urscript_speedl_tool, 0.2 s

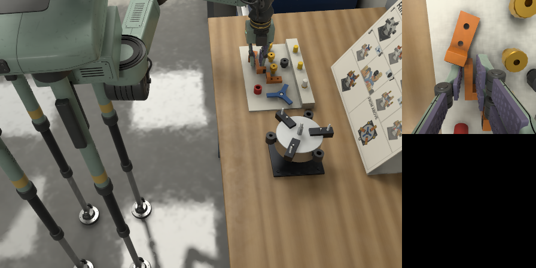R 148 977 1060, 0 100 0, 100 0 6, 18. Base. Camera 1009, -3 79 61, 100 4 0

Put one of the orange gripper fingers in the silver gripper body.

speedl(in_tool([-0.001, 0.003, 0.015, 0.00, 0.00, 0.00]), a=5)
rq_move(218)
set_base([0.000, 0.000, 0.00])
